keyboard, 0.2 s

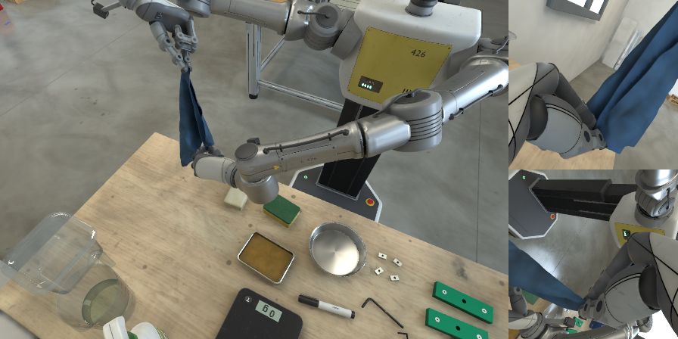R -147 365 560, 37 64 -67, 69 29 66, 0, tips 17 43 135, 18 54 135, 7 48 68, -11 47 60. L -130 607 521, -21 47 86, 98 9 19, 0, tips 17 -44 135, 18 -56 136, 7 -49 67, -11 -47 60. Camera 759, 1 80 60, 100 -1 0

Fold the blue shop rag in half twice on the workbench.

-
